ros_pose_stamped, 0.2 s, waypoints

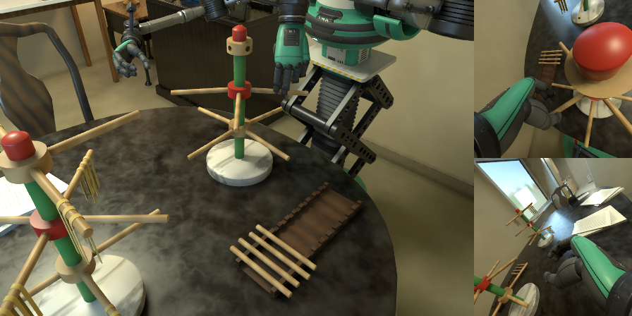R 638 -249 220, -11 96 -27, 99 11 1, 30, tips 15 24 124, 24 69 126, 6 69 125, -10 40 67, -21 39 59. L 455 144 260, -17 -22 -96, -64 -72 28, 22, tips 15 -28 124, 23 -65 126, 6 -65 126, -9 -40 65, -22 -39 58. Base. Camera 1019 674 627, -50 -61 -61, -78 63 0
right_pose: {position: {x: 0.6378, y: -0.2492, z: 0.2200}, orientation: {x: -0.529, y: -0.596, z: -0.405, w: 0.448}}
right_gripper: {position: 0.0303}
right_thumb: {thumb_x: 0.0147, thumb_y: 0.0239, thumb_z: 0.1244}
right_index: {index_x: 0.0238, index_y: 0.0694, index_z: 0.1256}
right_middle: {middle_x: 0.0062, middle_y: 0.0690, middle_z: 0.1255}
right_ring: {ring_x: -0.0097, ring_y: 0.0402, ring_z: 0.0665}
right_little: {little_x: -0.0209, little_y: 0.0387, little_z: 0.0594}
left_pose: {position: {x: 0.4554, y: 0.1438, z: 0.2597}, orientation: {x: 0.927, y: -0.349, z: -0.040, w: 0.134}}
left_gripper: {position: 0.0221}
left_thumb: {thumb_x: 0.0148, thumb_y: -0.0282, thumb_z: 0.1243}
left_index: {index_x: 0.0235, index_y: -0.0654, index_z: 0.1255}
left_middle: {middle_x: 0.0061, middle_y: -0.0652, middle_z: 0.1255}
left_ring: {ring_x: -0.0095, ring_y: -0.0402, ring_z: 0.0648}
left_little: {little_x: -0.0217, little_y: -0.0393, little_z: 0.0583}
base: {forward: 0.0000, left: 0.0000, turn_left: 0.000}

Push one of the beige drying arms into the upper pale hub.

right_gripper: {position: 0.0299}
right_thumb: {thumb_x: 0.0146, thumb_y: 0.0240, thumb_z: 0.1244}
right_index: {index_x: 0.0237, index_y: 0.0689, index_z: 0.1258}
right_middle: {middle_x: 0.0062, middle_y: 0.0692, middle_z: 0.1255}
right_ring: {ring_x: -0.0098, ring_y: 0.0402, ring_z: 0.0666}
right_little: {little_x: -0.0213, little_y: 0.0393, little_z: 0.0592}
left_pose: {position: {x: 0.4628, y: 0.1569, z: 0.2799}, orientation: {x: 0.922, y: -0.364, z: -0.039, w: 0.123}}
left_gripper: {position: 0.0209}
left_thumb: {thumb_x: 0.0148, thumb_y: -0.0292, thumb_z: 0.1242}
left_index: {index_x: 0.0234, index_y: -0.0643, index_z: 0.1250}
left_middle: {middle_x: 0.0061, middle_y: -0.0641, middle_z: 0.1250}
left_ring: {ring_x: -0.0095, ring_y: -0.0402, ring_z: 0.0660}
left_little: {little_x: -0.0212, little_y: -0.0394, little_z: 0.0596}
base: {forward: -0.0002, left: 0.0001, turn_left: 0.000}
